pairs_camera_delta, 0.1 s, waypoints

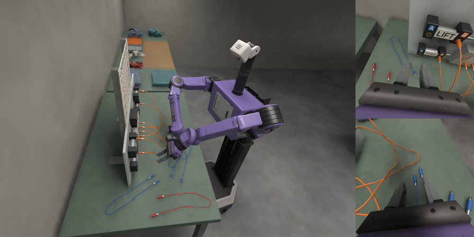R -33 76 1319, -18 4 98, 98 -4 18, 46. L -95 197 931, -79 53 31, -14 -64 76, 28. Base. Camera 954, 8 -77 -64

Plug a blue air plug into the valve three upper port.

R: position x=-3 y=+0 z=+8 rotation rx=+0.2 ry=-1.0 rz=-0.5 grip=-18 | L: position x=+0 y=+0 z=+0 | base forward=+0 left=+0 turn_left=+0.0
